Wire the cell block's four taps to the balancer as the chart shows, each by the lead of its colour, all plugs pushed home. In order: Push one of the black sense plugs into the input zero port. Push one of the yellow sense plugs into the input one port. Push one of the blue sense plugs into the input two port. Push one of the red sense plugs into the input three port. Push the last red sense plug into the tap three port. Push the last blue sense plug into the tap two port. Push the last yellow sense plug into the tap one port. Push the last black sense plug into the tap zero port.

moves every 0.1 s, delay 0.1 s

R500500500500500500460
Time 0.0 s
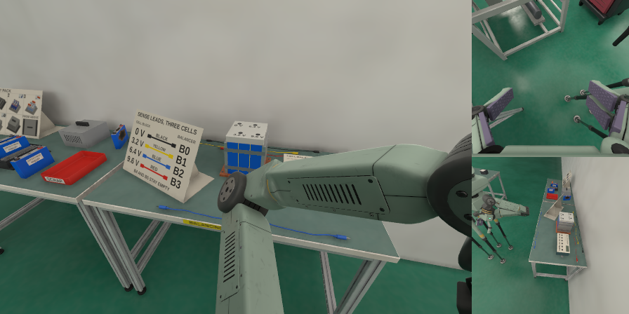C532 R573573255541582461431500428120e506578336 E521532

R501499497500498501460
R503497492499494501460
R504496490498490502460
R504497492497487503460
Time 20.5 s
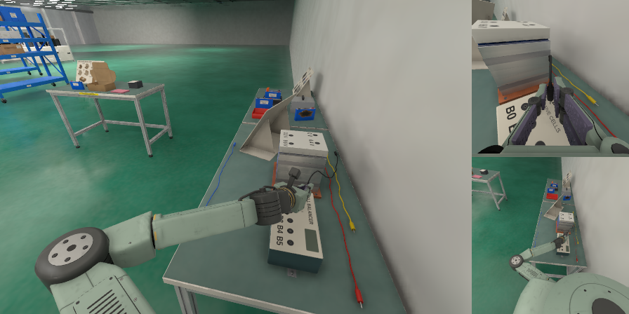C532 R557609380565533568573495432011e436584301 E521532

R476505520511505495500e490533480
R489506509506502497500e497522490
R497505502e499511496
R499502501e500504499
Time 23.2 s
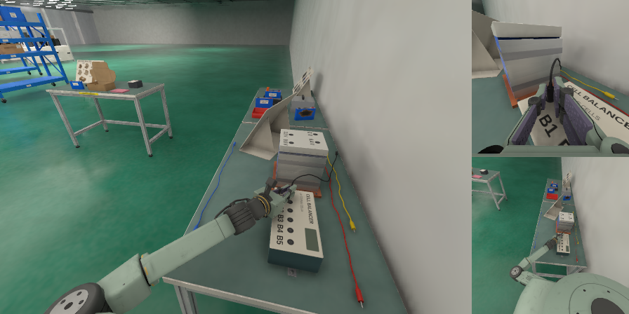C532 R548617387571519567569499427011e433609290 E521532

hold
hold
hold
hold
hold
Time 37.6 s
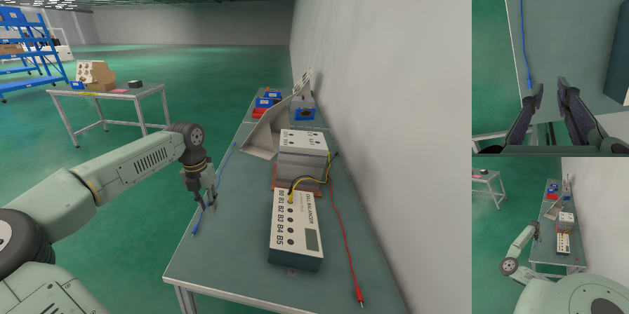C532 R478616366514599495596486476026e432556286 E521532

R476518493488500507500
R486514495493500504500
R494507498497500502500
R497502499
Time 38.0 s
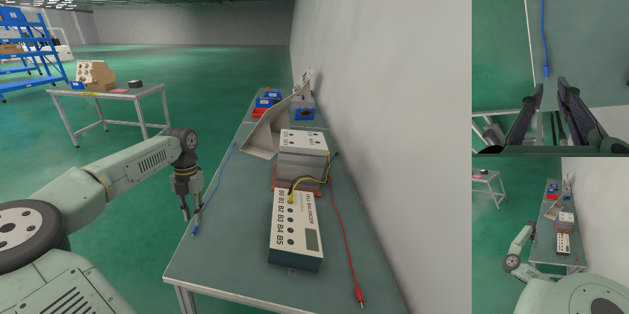C532 R467623362505597478597490478026e434558291 E521532

hold
hold
hold
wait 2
R502510507
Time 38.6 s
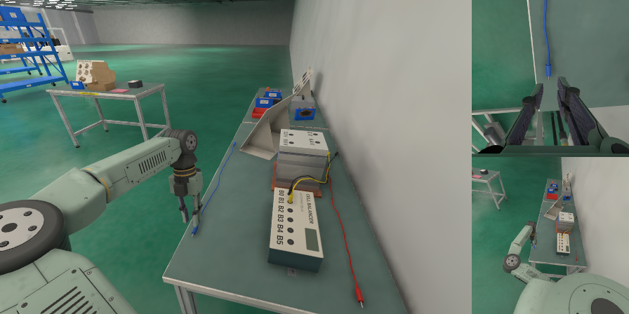C532 R467623362505597478597491479026e434558291 E521532

R503520513
R504526513
R502524510
R502521505
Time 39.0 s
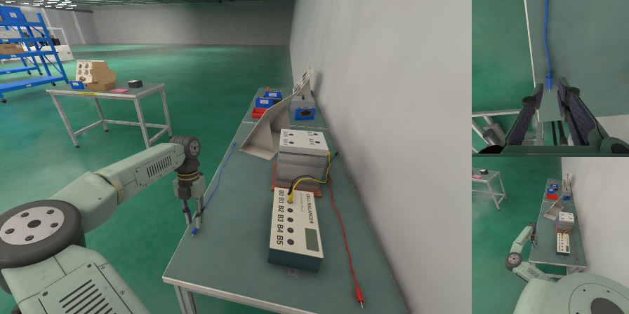C532 R468632367505597477597490479026e435562295 E521532

R500517502
R500510500
R500504500
hold
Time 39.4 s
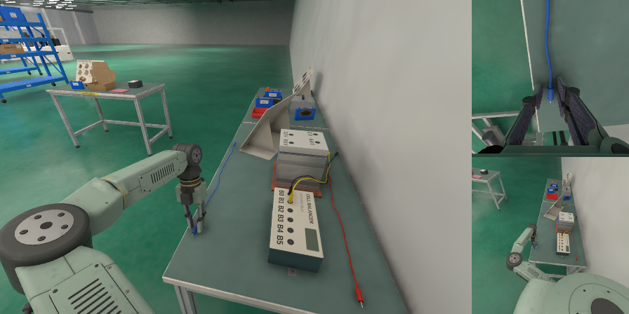C532 R468637368504597478597491479026e435566297 E521532

hold
R500501500500500500474
hold
hold
hold
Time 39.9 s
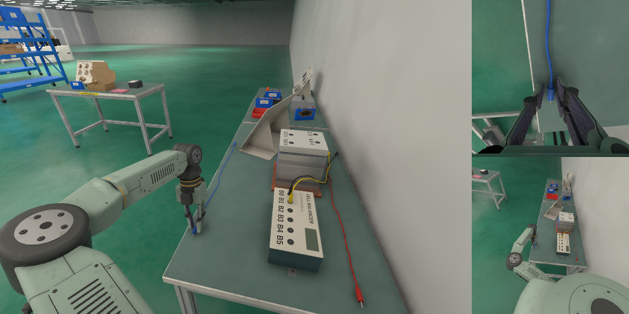C532 R468637368504597478597491479019e435565297 E521532

hold
hold
hold
hold
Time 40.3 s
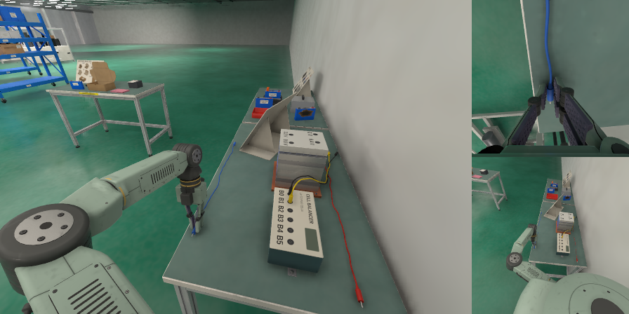C532 R468637368504597478597491479012e435565297 E521532

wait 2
R507489500503499499500
R516478501506499497500
R527473501511500495500
R535475501515500494500
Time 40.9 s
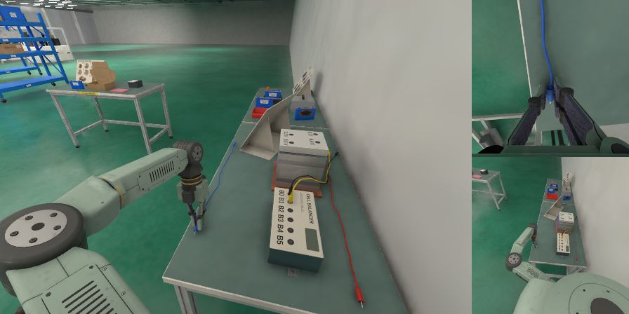C532 R471633368506598482597490479012e435563295 E521532

R539480500516500493500
R539482501517501492500
R538485501518501492500
R537487501518501492500
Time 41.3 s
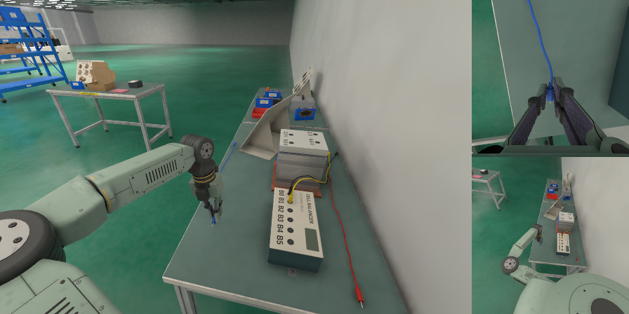C532 R487624368515599505596486476012e431560288 E521532

R536488501518501493500
R534489502517502493500
R533490501518502493500
R533491501518502493500
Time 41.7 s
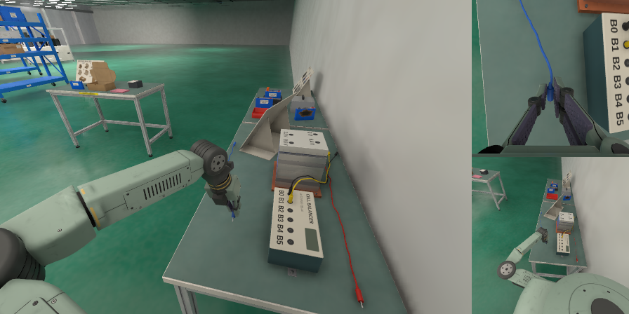C532 R502619369525592529594484470012e428561282 E521532

R532491501518503494500
R531491501518503494500
R530491501518503494500
R528492501518504494500
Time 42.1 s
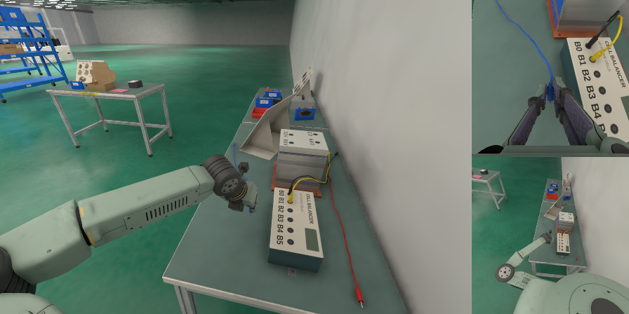C532 R515615369534580550592485463012e426563279 E521532

R527492501518505495500
R527491500518505495500
R526491500517506494500
R524491500517506494500
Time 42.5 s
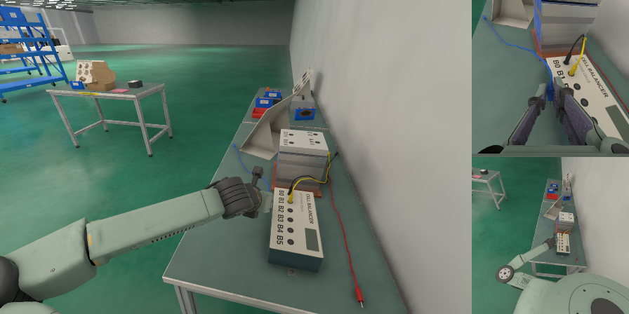C532 R527611369543561566588489454012e425571280 E521532

R523490499517507495500
R522490498517507495500
R522492497516508494500
R521496496515508494500
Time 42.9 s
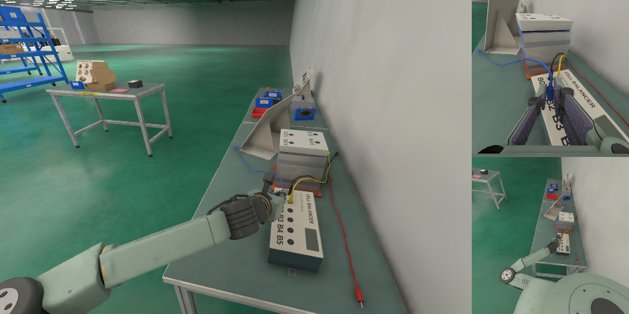C532 R537607369554540574582495443012e424588281 E521532

R516507496511506496500
R509516497507503498500e508545492
R504513498e507532493
hold
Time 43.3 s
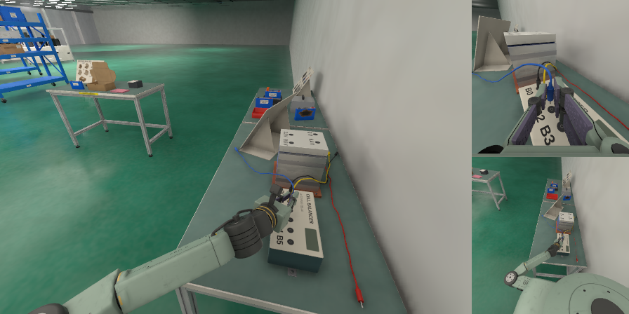C532 R544609367562524574577500436012e427608279 E521532

hold
R500501500
hold
hold
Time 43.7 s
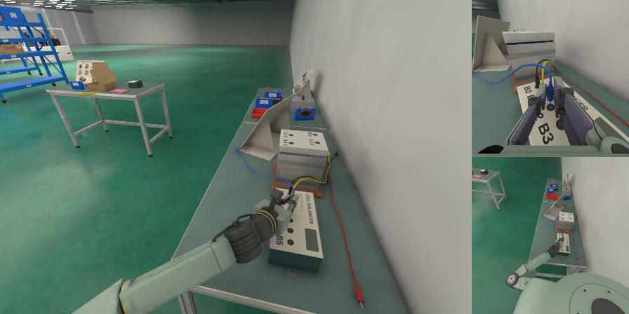C532 R544611367562524575577500436012e428611278 E521532

hold
hold
hold
hold
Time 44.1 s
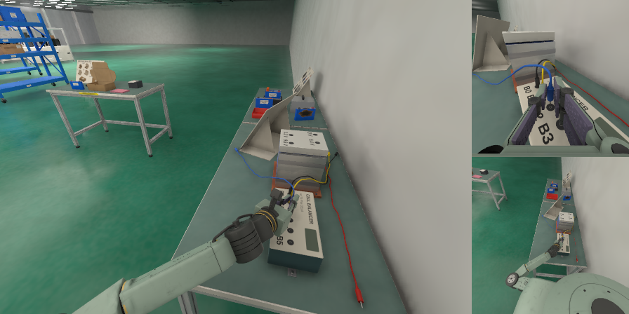C532 R544611367562524575577500436012e428611278 E521532

R500503499500500499500
R500506499501500498500e504518493
R500509499e506524492
R500511500e506521493
R500513500e506518493
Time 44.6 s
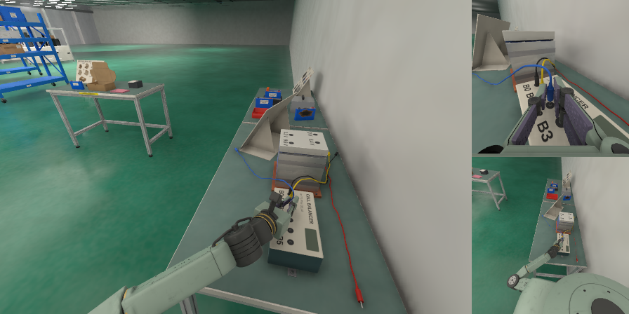C532 R544613367563522575577500436012e429617276 E521532

R500514500e506518492
R500513501e505515494
R500512501e504511496
Re502505499
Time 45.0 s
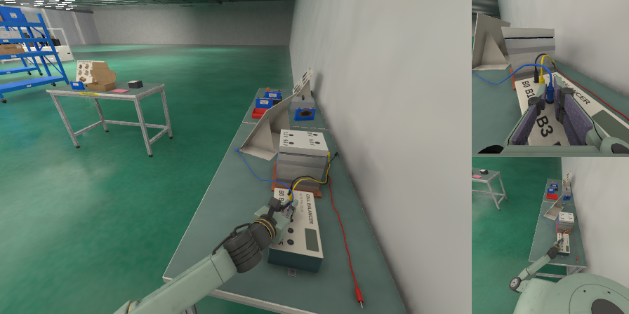C532 R544616367563520575577500436012e432625273 E521532

hold
hold
hold
R500503501
R500499501
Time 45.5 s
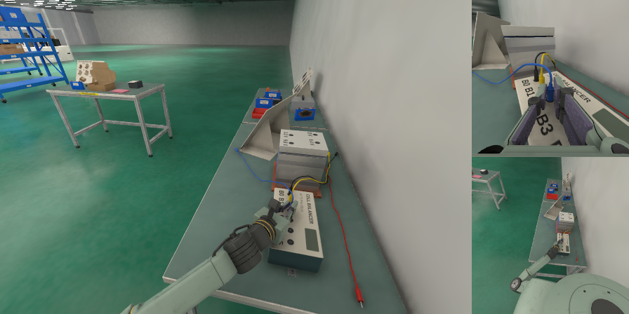C532 R544617367563520575577500436012e433627272 E521532

R500498501
hold
R500498500
hold
